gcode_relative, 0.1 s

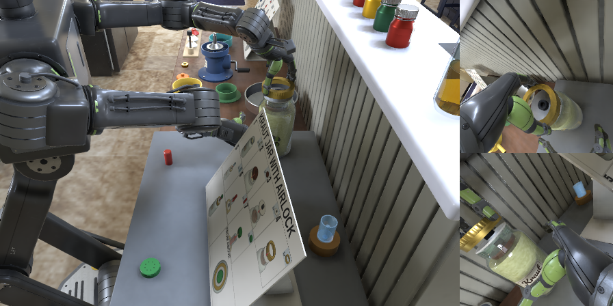R 550 72 907, 91 33 -24, 34 -94 0, 96, tips 15 -37 106, 21 130 107, 4 130 108, -13 131 105, -30 123 86. L 599 90 1029, 0 1 -100, -87 -49 0, 87, tips 14 4 124, 24 -98 126, 7 -98 125, -10 -43 56, -22 -42 51. Base. Camera 228 -754 1540, 20 74 -64, 97 -26 0

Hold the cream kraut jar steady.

T1 G91 G1 X1.8 Y0.6 Z-0.2
T2 G91 G1 X0.0 Y0.0 Z0.0 A0.0 B0.0 C0.0 S72.7
